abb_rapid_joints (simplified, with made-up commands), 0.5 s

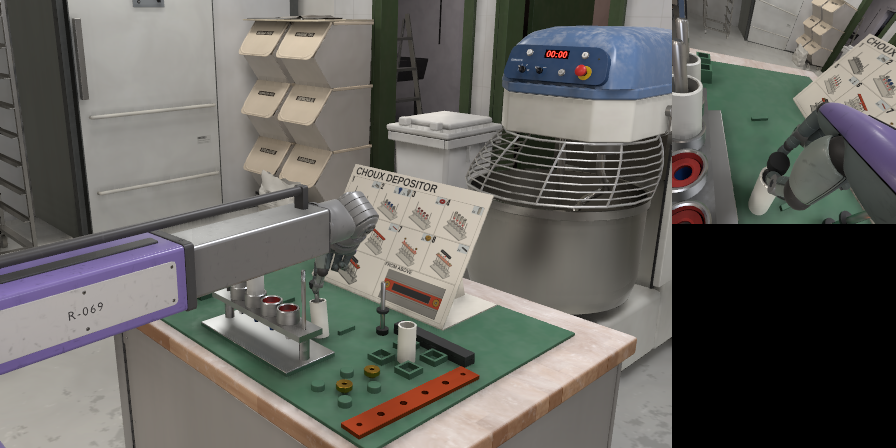R joints -4 89 251 41 -71 -47, 813 193 1025, -15 24 -96, 66 74 8, 5, tips 15 29 122, 16 65 122, 7 33 70, -8 29 64, -17 31 56. Torso joints 712. Base. Camera -36 -784 1550, 65 70 -30, 74 -68 0
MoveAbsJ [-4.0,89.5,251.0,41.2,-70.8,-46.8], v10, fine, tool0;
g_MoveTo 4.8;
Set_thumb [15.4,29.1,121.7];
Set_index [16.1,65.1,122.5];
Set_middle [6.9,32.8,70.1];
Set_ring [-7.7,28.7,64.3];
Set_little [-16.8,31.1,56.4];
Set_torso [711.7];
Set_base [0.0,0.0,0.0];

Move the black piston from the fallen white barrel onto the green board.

MoveAbsJ [-3.8,90.3,246.6,41.1,-71.4,-46.5], v40, fine, tool0;
g_MoveTo 0.0;
Set_thumb [16.5,40.7,118.3];
Set_index [17.7,52.5,119.5];
Set_middle [6.9,32.9,69.4];
Set_ring [-7.9,28.7,62.7];
Set_little [-16.3,31.2,57.1];
Set_base [0.0,-0.2,0.0];
